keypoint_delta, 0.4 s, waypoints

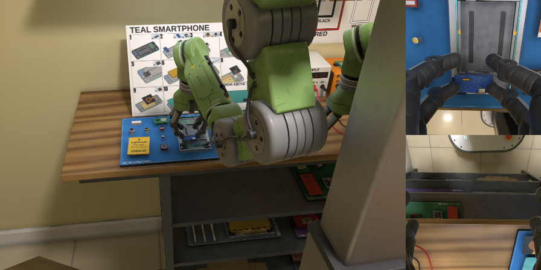R 347 553 792, 0 100 0, -98 0 -18, 126, tips 18 -74 147, 18 74 147, -18 74 147, -18 -74 147. L -31 631 950, -3 99 14, 99 1 14, 24, tips 18 20 147, 18 -20 147, -18 -24 147, -18 24 147. Camera 691, 1 56 83, 100 -2 0

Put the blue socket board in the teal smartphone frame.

R500500500499500501499500501 L505504497505499499496500497t500500500i500500500m500523492r500477492
